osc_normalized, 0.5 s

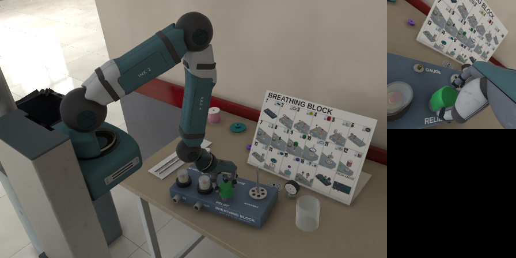R 396 -154 104, 0 0 -100, 89 -45 0, 26, tips 15 18 124, 15 72 126, 6 45 63. Base. Camera -354 -816 996, 58 61 -54, 66 -74 -12

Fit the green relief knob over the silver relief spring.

[0.004, -0.002, -0.023, 0.000, 0.000, 0.000, 0.78, 0.000, 0.000, 0.000, 0.000, 0.000, 0.000, 0.000, 0.000, 0.000, 0.000, 0.000, 0.000]
